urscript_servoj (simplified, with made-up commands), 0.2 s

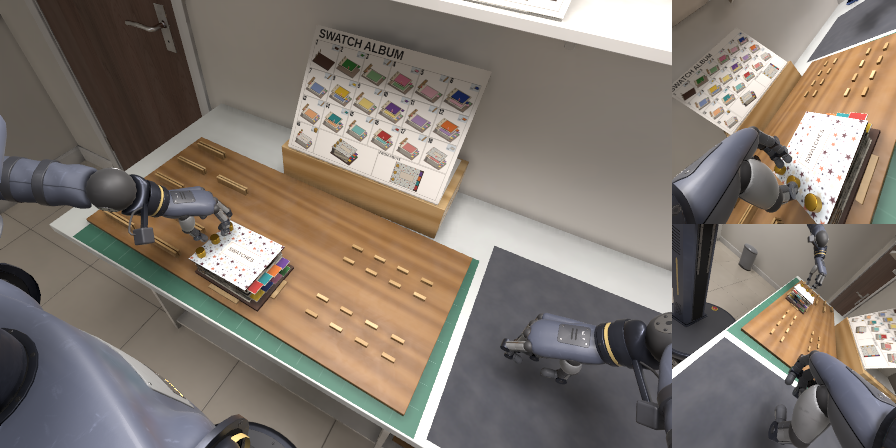R joints 70 74 -79 78 124 -81 -93, 465 -433 115, 0 0 -100, 0 100 0, 17, tips 17 24 107, 17 69 107, 6 43 74, -10 40 66, -22 39 60. L joints 57 79 -79 137 40 -44 42, 423 218 116, 14 -4 -99, -84 53 -14, 26, tips 15 -26 125, 23 -67 126, 6 -67 125, -10 -40 66, -21 -39 60. Torso joints 694. Base. Camera 92 -241 748, 58 29 -76, 48 -87 3
right: servoj([1.2216, 1.2937, -1.3797, 1.3595, 2.1656, -1.4069, -1.6215])
right: rq_move(209)
right: set_thumb([0.017, 0.024, 0.107])
right: set_index([0.017, 0.069, 0.107])
right: set_middle([0.006, 0.043, 0.074])
right: set_ring([-0.010, 0.040, 0.066])
right: set_little([-0.022, 0.039, 0.060])
left: servoj([0.9991, 1.3730, -1.3717, 2.3864, 0.6953, -0.7627, 0.7261])
left: rq_move(186)
left: set_thumb([0.015, -0.026, 0.125])
left: set_index([0.023, -0.067, 0.126])
left: set_middle([0.006, -0.067, 0.125])
left: set_ring([-0.010, -0.040, 0.066])
left: set_little([-0.021, -0.039, 0.060])
set_torso([0.694])
set_base([0.000, 0.000, 0.0000])

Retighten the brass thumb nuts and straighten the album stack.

right: servoj([1.2216, 1.2945, -1.3796, 1.3605, 2.1659, -1.4067, -1.6213])
right: set_thumb([0.017, 0.023, 0.107])
right: set_ring([-0.010, 0.040, 0.065])
right: set_little([-0.021, 0.039, 0.059])
left: servoj([1.0024, 1.3260, -1.3493, 2.3742, 0.6926, -0.9110, 0.8593])
left: rq_move(185)
left: set_index([0.023, -0.067, 0.125])
left: set_little([-0.021, -0.039, 0.059])
